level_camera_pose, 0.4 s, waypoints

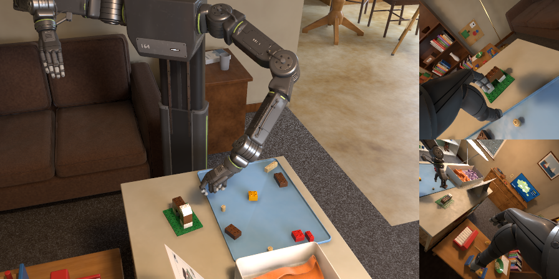R -471 576 1228, 0 100 0, 38 0 -93, 81, tips 13 -10 103, 18 89 104, 3 90 105, -11 90 102, -24 88 86. L 26 941 1065, -4 99 10, 96 1 29, 47, tips 13 -9 104, 20 -69 105, 5 -69 105, -8 -33 55, -18 -32 49. Base. Camera 1054, 1 57 82, 100 -1 0
R382644557500600500538500407081t500500500i500500500m500500500r500500500l500500500 L507735516496599510596501529047t500500500i500500500m500500500r500500500l500500500 B500500500

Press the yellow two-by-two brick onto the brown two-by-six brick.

L542750536500600500600500499047i501500500r500500501l500500501
